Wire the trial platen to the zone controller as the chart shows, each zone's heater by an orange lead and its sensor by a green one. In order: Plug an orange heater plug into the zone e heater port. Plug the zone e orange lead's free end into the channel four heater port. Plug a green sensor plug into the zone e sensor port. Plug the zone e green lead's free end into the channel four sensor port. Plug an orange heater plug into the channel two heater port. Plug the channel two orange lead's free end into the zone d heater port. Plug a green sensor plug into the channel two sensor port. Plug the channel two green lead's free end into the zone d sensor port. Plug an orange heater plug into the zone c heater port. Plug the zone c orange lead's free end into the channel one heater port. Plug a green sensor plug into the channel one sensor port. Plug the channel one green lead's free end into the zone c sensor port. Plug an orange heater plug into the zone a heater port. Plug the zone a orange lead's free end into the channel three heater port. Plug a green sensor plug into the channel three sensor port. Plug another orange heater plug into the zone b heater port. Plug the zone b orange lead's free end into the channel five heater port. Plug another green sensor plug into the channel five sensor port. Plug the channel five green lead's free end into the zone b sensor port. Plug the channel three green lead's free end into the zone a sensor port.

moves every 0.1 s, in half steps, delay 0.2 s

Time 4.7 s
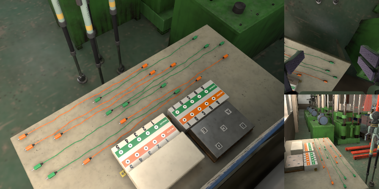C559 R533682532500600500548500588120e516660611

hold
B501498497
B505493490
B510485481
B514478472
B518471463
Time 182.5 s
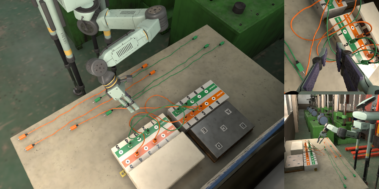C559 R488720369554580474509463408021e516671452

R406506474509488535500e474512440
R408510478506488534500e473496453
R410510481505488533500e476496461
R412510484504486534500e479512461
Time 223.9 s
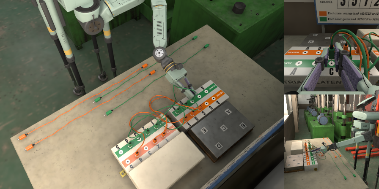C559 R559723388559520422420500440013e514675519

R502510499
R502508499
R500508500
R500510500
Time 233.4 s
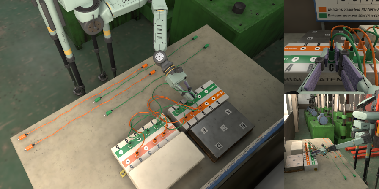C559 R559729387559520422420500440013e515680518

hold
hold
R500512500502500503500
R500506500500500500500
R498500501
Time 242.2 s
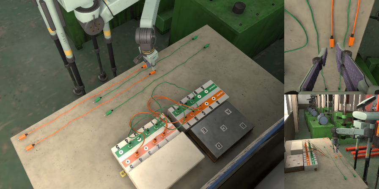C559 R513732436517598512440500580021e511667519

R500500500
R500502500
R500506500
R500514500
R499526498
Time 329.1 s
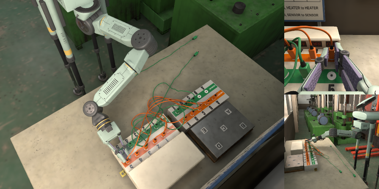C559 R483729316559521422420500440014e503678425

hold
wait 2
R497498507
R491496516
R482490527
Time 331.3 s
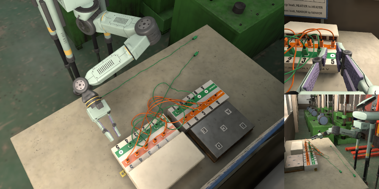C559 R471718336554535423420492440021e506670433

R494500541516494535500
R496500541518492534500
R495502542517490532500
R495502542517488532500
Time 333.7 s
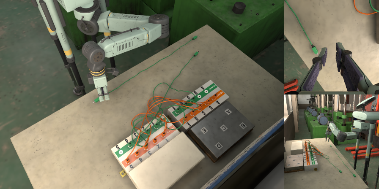C559 R455723386503598483532483407021e520682455

R476512528506470523500
R475516527505470521500
R475524527505476518500
R478530525505482514500
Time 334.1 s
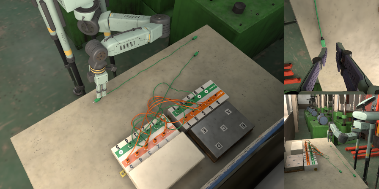C559 R450725392490598486554493416021e521685459

R486530515503490508500
R493522504
R498514501
hold
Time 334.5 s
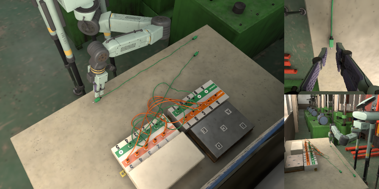C559 R446731396484598486564500423021e523691462

R500500500
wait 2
R500506500
R500514500
R499528498e501508502
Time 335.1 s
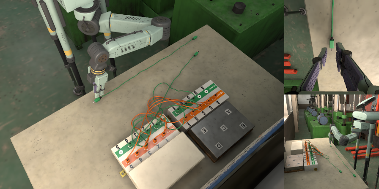C559 R446732396484598487564500423021e523692462

R499540498
R497544499
R498542501
R500532500
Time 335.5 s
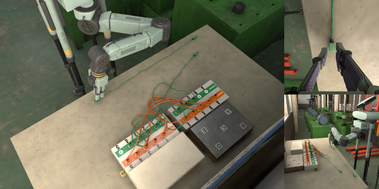C559 R446738396484598487564500423021e523694462

R500520500
R500510500
hold
hold
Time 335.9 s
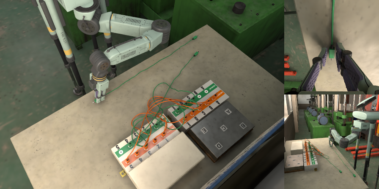C559 R446745396484598487564500423021e523698463

hold
R500498500503502501479
hold
R500500500500500500500
hold
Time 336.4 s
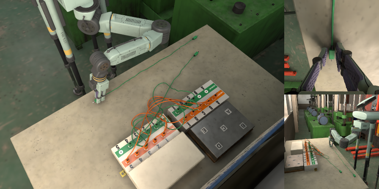C559 R446745396484598487563500422021e523698463

hold
hold
hold
hold
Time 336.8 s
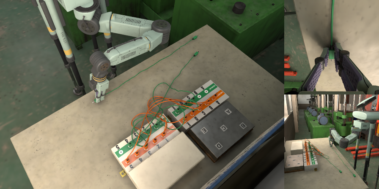C559 R446745396484598487563500422013e523698463

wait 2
R499492498
R501480497499502498500
R506466491499508491500
R512458485498514487500e494454477
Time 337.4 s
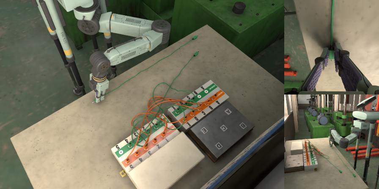C559 R446745396484598487563500422013e523698463

R517458479497520481500
R518464476496524476500
R517468472495528472500
R518470469495528472500
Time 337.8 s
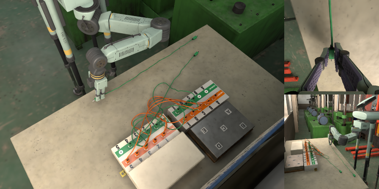C559 R448736393491599487555494417013e522690458

R518474469495528475500
R518476469495528475500
R518480466497528473500
R519482463497528473500
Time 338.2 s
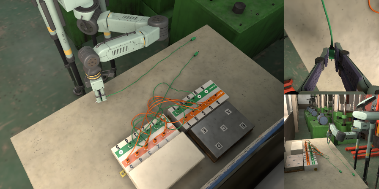C559 R452730387508598484535482408013e518681451

R518480459495528475500e482466481
R518480459495528475500e482466483
R520480455495530475500e483472482
R521482449495530475500e484478484
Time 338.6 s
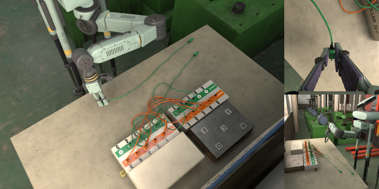C559 R455726379522595478511475404013e515674446

R522484447495528475500e485480486
R521486445494528473500e485482486
R521484445491528472500e487480487
R519488446491526472500e488482489
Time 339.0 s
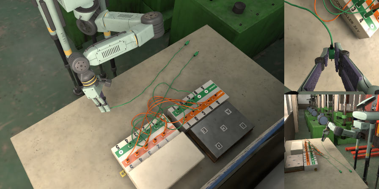C559 R460722369534589469486473405013e511669442

R517490447489524473500e487482487
R517492450488522472500e488488486
R515494454487522470500e495512482
R513496458489520469500e498522482
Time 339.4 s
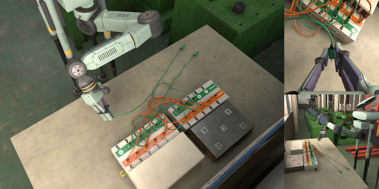C559 R464720357544579457462473411013e508665439

R512498461488518467500
R509498463486518466500
R507498464485518467500e496514483
R510500464486518468500e499526484
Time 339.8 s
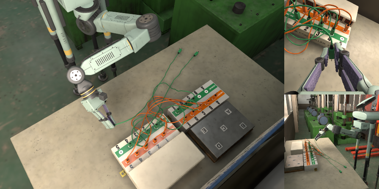C559 R467719348553564444444477420013e507667435

R510504464488516467500
R510504464489516466500
R510506464488516467500
R513510462489514469500
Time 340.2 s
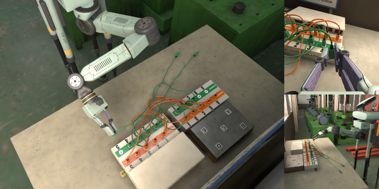C559 R469719340558544432430485430013e505669432

R520514458491512472500
R521518457494510480500
R519518468496506491500
R515514480
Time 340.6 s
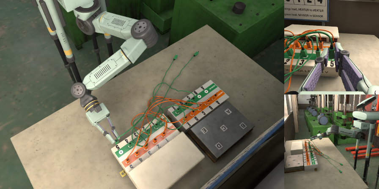C559 R472720331559525423421497438013e502669428

R508506490500500500500
hold
R500500500
hold
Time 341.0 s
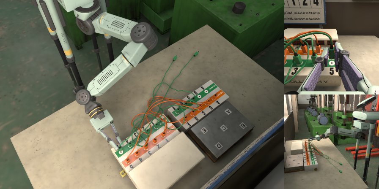C559 R475723326558521422420500440013e502672427

R502500499
R501504497
R501508497
R501512497
R500512500
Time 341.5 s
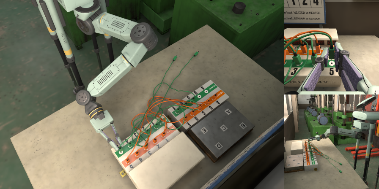C559 R476724326558521422420500440013e502672427

R498510501
R498510501
R500508500
R500508500
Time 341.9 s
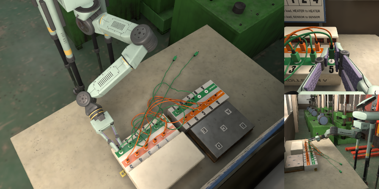C559 R475726326558521422420500440013e502673426

hold
hold
hold
R500506500
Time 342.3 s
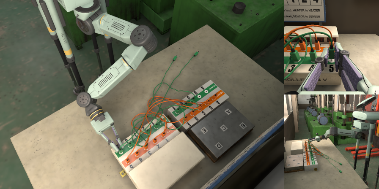C559 R476727326559521422420500440013e502674425

R500510500
R500512500
R500512500
R500514500504500502500
R500516500
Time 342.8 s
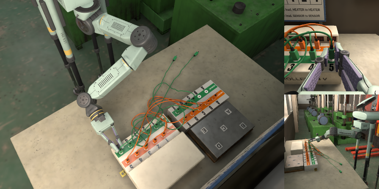C559 R476728326559520422420500440013e502675425

R500518500
R500520500e498502497
R500520500
R499520498505500504500
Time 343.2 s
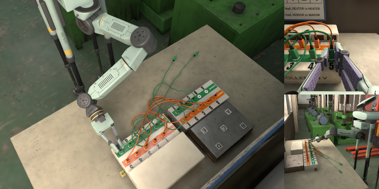C559 R476729326559521422420500440013e502676425

hold
hold
R500516500504500502500
R500510500501500502500
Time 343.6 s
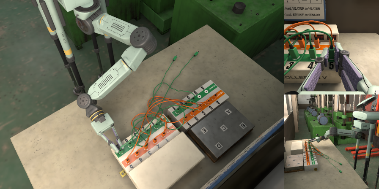C559 R476729326559520422420500440013e502676424

R500504500
R500498500
hold
hold
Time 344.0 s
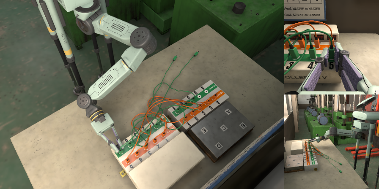C559 R476729326559520422420500440013e502676424

hold
R500500500500500500514
R500500500500500500508
hold
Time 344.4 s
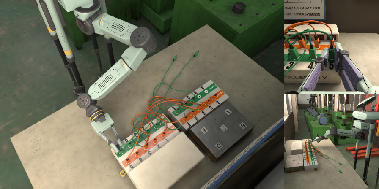C559 R476729326559521422420500440013e502675425

hold
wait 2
R496500508
R488498515
R480492528
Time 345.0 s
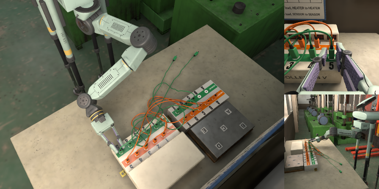C559 R476729326559521422420500440021e502675425

R476484536
R474476540
R476470536
R481474525e496476505
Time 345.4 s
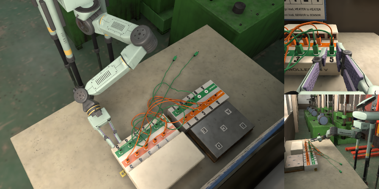C559 R471727332558521422420500440021e502674426

R490484514
R494492506
hold
hold
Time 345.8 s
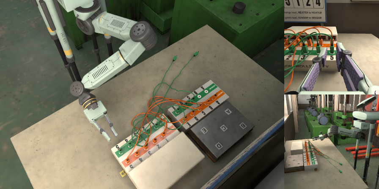C559 R468722337559521422420500440021e502670427

hold
R498494504499502498500
R497488509497506499500
R498482511494512502500e526504531
R501482512491520501500e542518549
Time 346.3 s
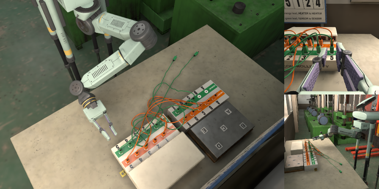C559 R467721338558520421419500441021e502670427

R508484512487528502500e548512567
R511482512485532503500e545498581
R515482514483534504500e543494589
R515484514483534504500e538500592
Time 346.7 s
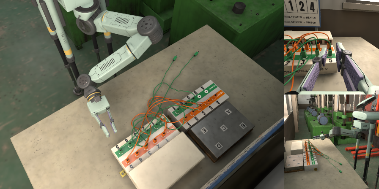C559 R468718340544515412411494455021e509671436

R518488517484536506500e538508600
R521488520486536507500e537518608
R526486524486534512500e533528613
R529490529488534515500e526542617
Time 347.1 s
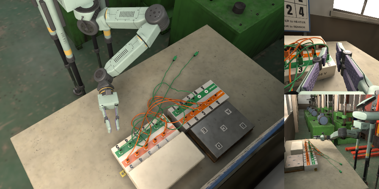C559 R471714343520505402403487479021e517671456

R537490533492532520500
R541490540497528524500
R547490545503524529500
R551492550508520530500
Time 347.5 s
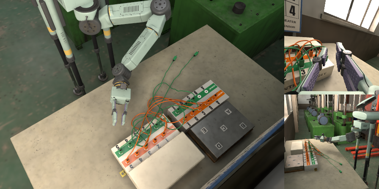C559 R478712350498499400403474502021e523679480

R552494552512516533500
R552498552515514533500
R549502554518514531500
R547504555519514528500
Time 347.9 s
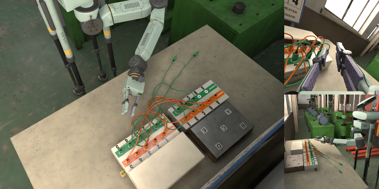C559 R488710360484504401413452512021e522690504

R545502559521512527500
R544502562524512525500e475506553
R544502569526514524500e475496548
R545504574527518523500
